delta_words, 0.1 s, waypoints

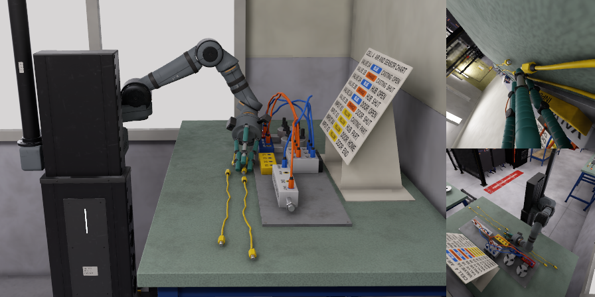R 62 561 1656, -10 44 -89, 5 90 44, 27. Base. Camera 1444, 0 29 96, 100 1 0

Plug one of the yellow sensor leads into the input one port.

R right 2 down 3 tipaway 0 B500500500
